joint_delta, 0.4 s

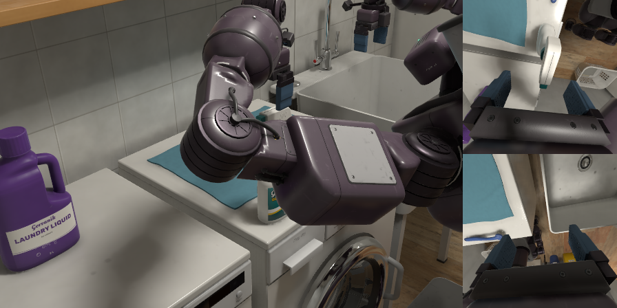R joints 118 95 -60 114 -70 103 -130, 622 -326 1099, 1 0 -100, 0 -100 0, 94. L joints -41 120 111 122 122 -106 -25, 507 277 1150, 0 1 -100, -100 -1 0, 94. Torso joints 97. Camera -145 1006 1544, 63 -61 -47, -71 -70 -4

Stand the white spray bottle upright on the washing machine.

R501498501501500501503500 L497511481541493540532489
